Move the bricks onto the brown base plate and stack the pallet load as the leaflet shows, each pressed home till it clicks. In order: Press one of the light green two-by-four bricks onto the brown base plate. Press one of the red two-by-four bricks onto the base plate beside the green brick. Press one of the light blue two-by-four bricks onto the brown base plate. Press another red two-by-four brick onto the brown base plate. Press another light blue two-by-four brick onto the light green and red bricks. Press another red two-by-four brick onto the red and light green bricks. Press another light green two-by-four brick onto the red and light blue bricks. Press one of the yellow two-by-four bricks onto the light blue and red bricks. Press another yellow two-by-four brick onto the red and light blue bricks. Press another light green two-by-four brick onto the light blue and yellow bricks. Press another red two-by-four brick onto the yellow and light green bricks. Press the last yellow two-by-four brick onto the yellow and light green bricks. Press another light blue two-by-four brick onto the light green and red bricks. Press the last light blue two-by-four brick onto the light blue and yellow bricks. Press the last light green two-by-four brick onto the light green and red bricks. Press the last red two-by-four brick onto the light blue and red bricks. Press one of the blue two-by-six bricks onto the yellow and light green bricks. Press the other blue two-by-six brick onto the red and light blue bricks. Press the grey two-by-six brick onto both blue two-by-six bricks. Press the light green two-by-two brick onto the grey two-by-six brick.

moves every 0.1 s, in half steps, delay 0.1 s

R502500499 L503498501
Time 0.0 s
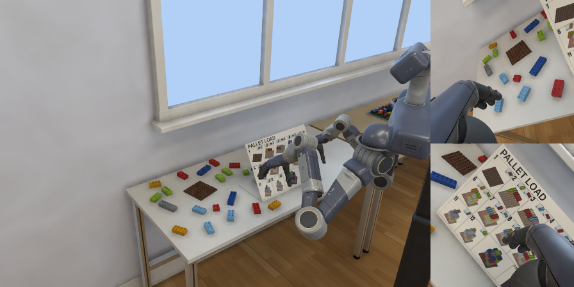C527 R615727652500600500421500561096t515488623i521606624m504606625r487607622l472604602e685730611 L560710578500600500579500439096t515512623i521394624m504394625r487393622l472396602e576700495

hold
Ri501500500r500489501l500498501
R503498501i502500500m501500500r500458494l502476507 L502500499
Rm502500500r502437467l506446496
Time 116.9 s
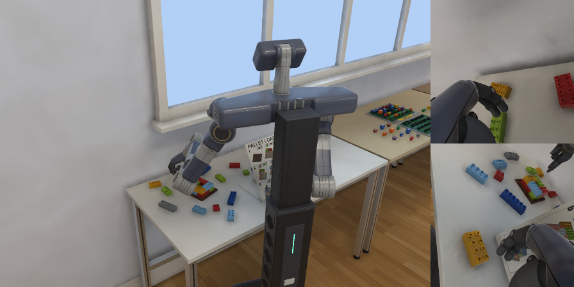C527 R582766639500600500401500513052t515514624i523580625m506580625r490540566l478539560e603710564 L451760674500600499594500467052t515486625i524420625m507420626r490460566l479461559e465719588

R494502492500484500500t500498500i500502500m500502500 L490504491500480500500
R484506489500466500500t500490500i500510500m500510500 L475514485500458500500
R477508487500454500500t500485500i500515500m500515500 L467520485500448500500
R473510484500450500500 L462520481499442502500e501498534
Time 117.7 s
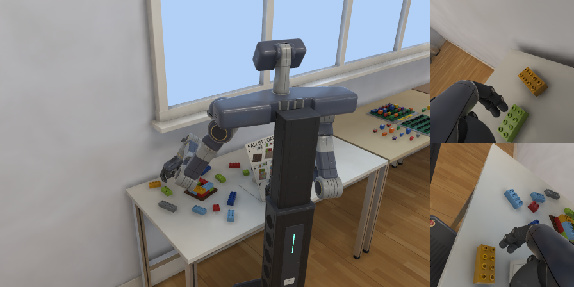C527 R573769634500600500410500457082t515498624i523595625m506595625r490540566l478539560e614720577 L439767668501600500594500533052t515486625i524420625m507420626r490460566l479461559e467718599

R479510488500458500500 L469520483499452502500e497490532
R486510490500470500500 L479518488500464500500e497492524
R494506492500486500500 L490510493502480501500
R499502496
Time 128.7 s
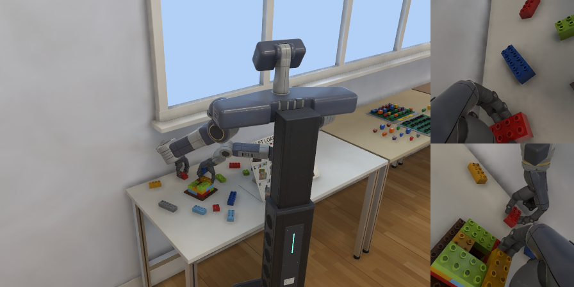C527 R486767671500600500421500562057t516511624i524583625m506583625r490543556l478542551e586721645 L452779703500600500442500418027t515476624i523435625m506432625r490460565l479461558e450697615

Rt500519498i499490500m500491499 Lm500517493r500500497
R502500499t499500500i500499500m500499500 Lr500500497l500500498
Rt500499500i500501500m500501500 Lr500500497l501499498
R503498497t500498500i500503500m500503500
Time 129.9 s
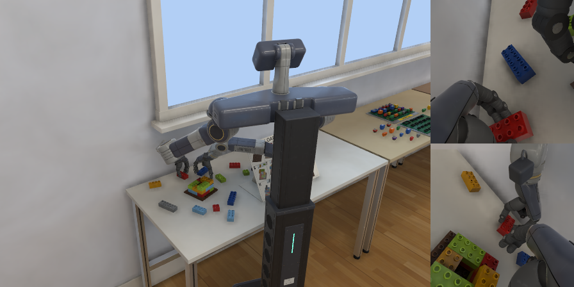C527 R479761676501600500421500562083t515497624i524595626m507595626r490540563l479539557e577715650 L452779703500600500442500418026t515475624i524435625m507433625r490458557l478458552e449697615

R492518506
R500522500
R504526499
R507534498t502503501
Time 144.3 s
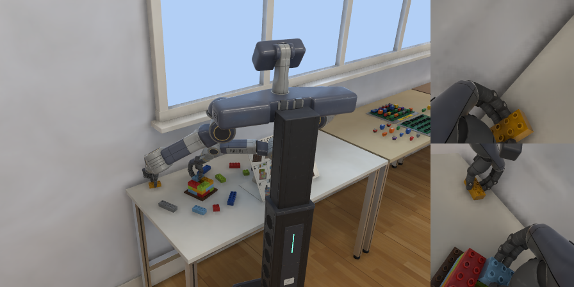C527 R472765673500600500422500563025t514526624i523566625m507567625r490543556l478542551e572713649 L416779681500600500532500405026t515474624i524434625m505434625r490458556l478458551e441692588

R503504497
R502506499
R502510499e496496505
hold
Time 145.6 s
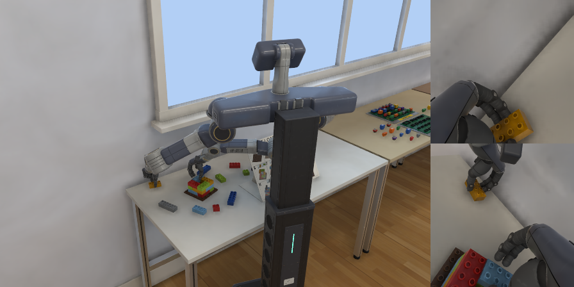C527 R472763672500600500422500563033t514522624i523570625m507571625r490543556l478542551e572713650 L416779681500600500532500405026t515474624i524434625m505434625r490458556l478458551e441692588

R486496529t501494500i500506500r500498507l500499504
R479500538r500500504l500499502
R486508527r500500502l500500502
R495514511r500500502
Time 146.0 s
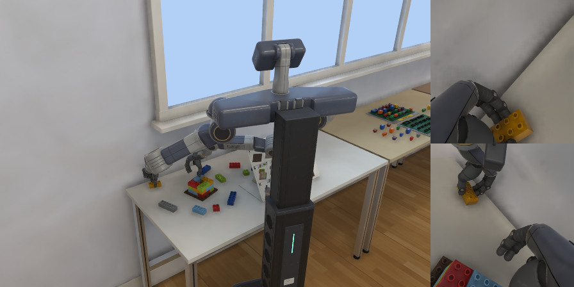C527 R468762679500600500422500563052t515513625i523580625m507580626r490541563l478540555e567708652 L416779681500600500532500405026t515474624i524434625m505434625r490458556l478458551e441692588

R499520502r500500502l500500502
R502524499r500500502
R504528499r500500502l500500502
R507536498
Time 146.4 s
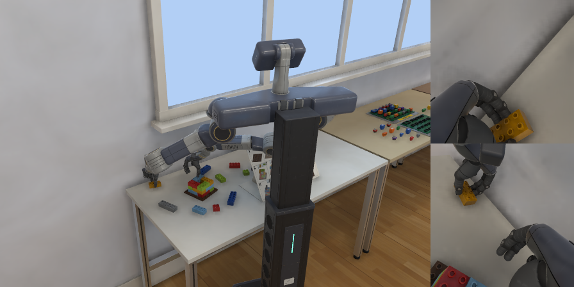C527 R467764680499600500422500563053t515512624i523580625m507580626r490541565l478540558e566707651 L416779681500600500532500405026t515474624i524434625m505434625r490458556l478458551e441692588

R509534498t501502500l501500501
R511532499t502503500
hold
Rt502504501l500499501
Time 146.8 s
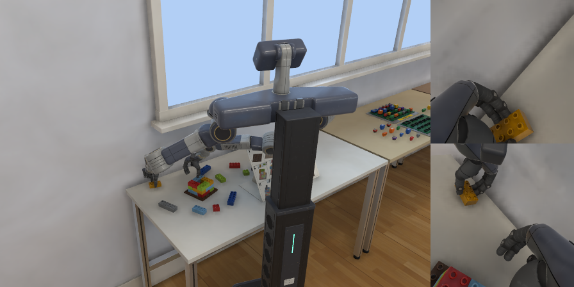C527 R467765680500600499422501563054t514511624i523580625m507580626r490541566l479540559e565707651 L416779681500600500532500405026t515474624i524434625m505434625r490458556l478458551e441692588

R511526497t503505501
R511506497t503506501
R511480499
R506446500
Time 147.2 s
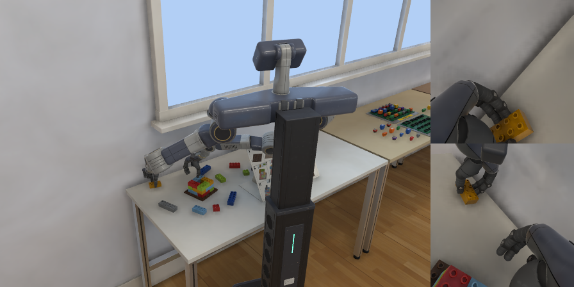C527 R468765680501600499422502563051t515513624i523580625m507580626r490541566l478539560e565707651 L416779681500600500532500405026t515474624i524434625m505434625r490458556l478458551e441692588

R506418500t500499500
R511404499t499497500
R514394502e499480525 L503492497
R514386502e494472529 L505462497i497518494m500516494r500499500
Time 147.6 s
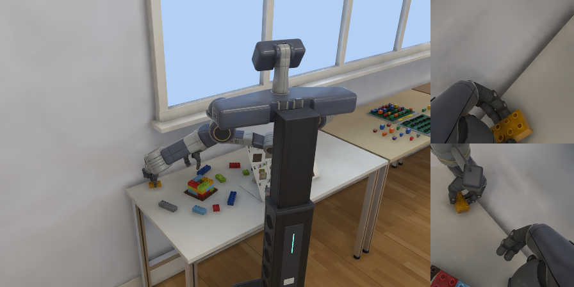C527 R469750680500600500422500563050t516515624i523580625m507580626r490541566l478539560e568707654 L416779681500600500532500405026t515474624i524434625m505434625r490458556l478458551e440692588

R514384502 L511432497500498500500
R514384502 L538422492500492500500
R516384502 L571430485500484500500
R516382502 L600454476498478499500
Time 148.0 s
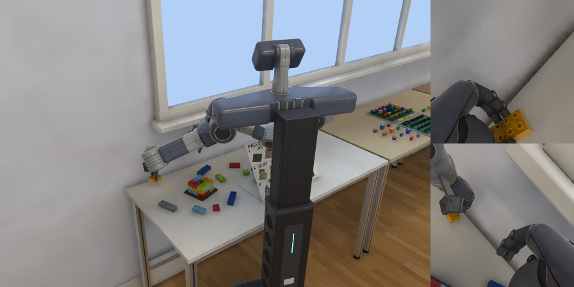C527 R471722681500600500422499563052t516513624i523580625m507580626r490541566l478539560e565699660 L421765680500600500536500407026t515474624i523434625m506434625r490457556l478458551e438686580

R516384500 L620476473498472499500e531552469
R514386502 L625486475500470500500e541566480
R516386502 L626488473500470500500e546568492
R524394505 L626490473498472499500e548566505
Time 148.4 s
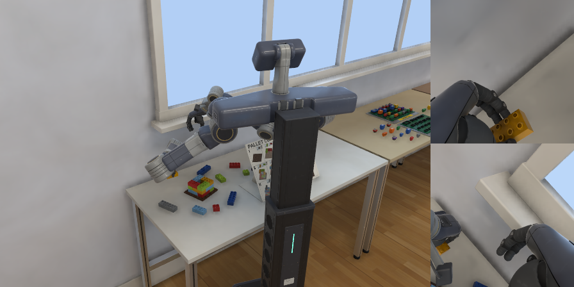C527 R475696682500600500422500563052t516513624i523580625m507580626r490541566l478539560e560687665 L446759674500600501554501416026t515474624i523434625m506434625r490457556l478458551e447699574

R533410507 L626490473498472499500e550564520
R545446510 L628492472498470499500e553564532
R551478512 L626496471498472499500e560560540
R533496507 L606504476498478499500e556550537
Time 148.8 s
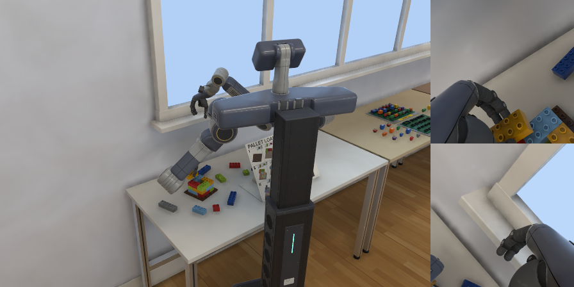C527 R482680684500600500422500563052t516513624i523580625m507580626r490541566l478539560e561682669 L473757668500600501572501430026t515474624i523434625m506434625r490457556l478458551e458713579

R512500501 L580512481498484499500e548538530
L545516488498490499500e528522518
L516516494
hold
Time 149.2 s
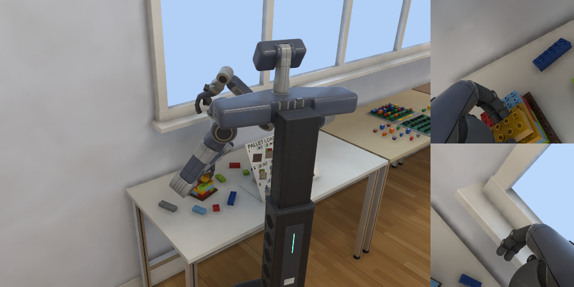C527 R485680685500600500422500563052t516513624i523580625m507580626r490541566l478539560e562683669 L487759665500600501579501439026t515474624i523434625m506434625r490457556l478458551e465718583

L502502499
hold
hold
L502500499
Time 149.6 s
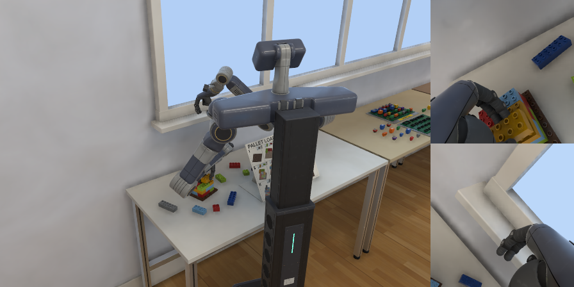C527 R485680685500600500422500563052t516513624i523580625m507580626r490541566l478539560e561683669 L487760665500600500579500439026t515474624i523434625m506434625r490457556l478458551e465718583

hold
L501504496500502500500
L501510496t502468488m500516493
L503510497
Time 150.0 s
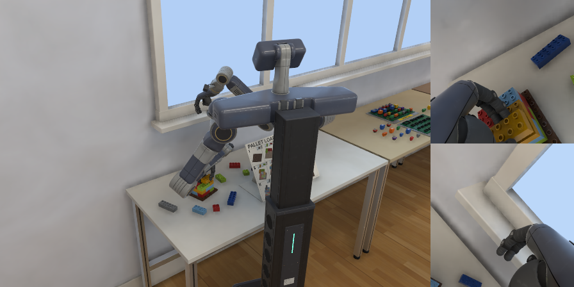C527 R485680685500600500422500563052t516513624i523580625m507580626r490541566l478539560e562683669 L487761665500600500578500438026t515474624i523434625m506434625r490457556l478458551e464718582

L502508499
hold
hold
hold
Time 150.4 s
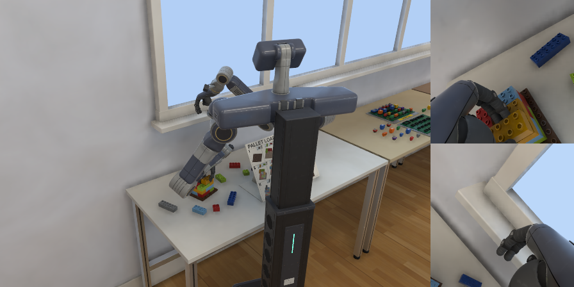C527 R485680685500600500422500563052t516513624i523580625m507580626r490541566l478539560e562683669 L487762665500600501578500438026t514474624i523434625m507434625r490457556l478458551e464718582

hold
L502502499498498499500
hold
L502506501
L502512499t504467488i498517494
L502518499
